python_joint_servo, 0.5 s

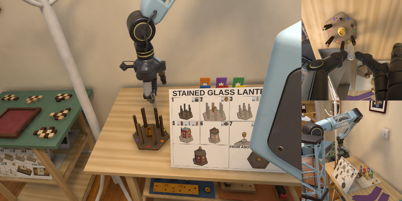R joints 34 76 42 103 90 -43 -67, 701 -45 216, 5 -6 -100, 66 -75 8, 14, tips 0 -21 175, 30 106 172, 0 16 178, -30 96 176. Torso joints 885. Camera 143 308 680, 69 -42 -60, -59 -79 -13
arm.servo_j([0.598, 1.319, 0.737, 1.797, 1.567, -0.751, -1.162])
arm.gripper.move(0.014)
arm.move_thumb(0.000, -0.021, 0.175)
arm.move_index(0.030, 0.106, 0.172)
arm.move_middle(0.000, 0.016, 0.178)
arm.move_ring(-0.030, 0.096, 0.176)
torso.move(0.885)

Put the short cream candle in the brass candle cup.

arm.servo_j([0.492, 1.445, 0.684, 1.701, 1.482, -0.719, -1.121])
arm.gripper.move(0.000)
arm.move_thumb(0.000, -0.014, 0.173)
arm.move_index(0.030, 0.108, 0.171)
arm.move_middle(0.000, 0.005, 0.173)
